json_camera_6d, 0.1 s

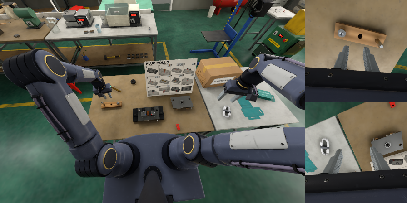R 397 -14 549, 0 50 86, -98 -16 9, 58. L -340 -35 776, 0 50 86, -97 21 -12, 30. Base. Camera 786, 0 -50 -86
{"right": {"position": [0.397, -0.014, 0.549], "rotation": [-0.182, 0.849, -0.495, -0.983, -0.157, 0.092], "gripper": 0.058}, "left": {"position": [-0.340, -0.035, 0.776], "rotation": [0.242, 0.838, -0.489, -0.970, 0.207, -0.124], "gripper": 0.030}, "base": [0.000, 0.000, 0.000]}

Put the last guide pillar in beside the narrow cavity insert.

{"right": {"position": [0.396, -0.014, 0.549], "rotation": [-0.182, 0.849, -0.496, -0.983, -0.157, 0.092], "gripper": 0.058}, "left": {"position": [-0.380, -0.028, 0.779], "rotation": [0.366, 0.803, -0.470, -0.931, 0.315, -0.187], "gripper": 0.030}, "base": [0.000, 0.000, 0.000]}
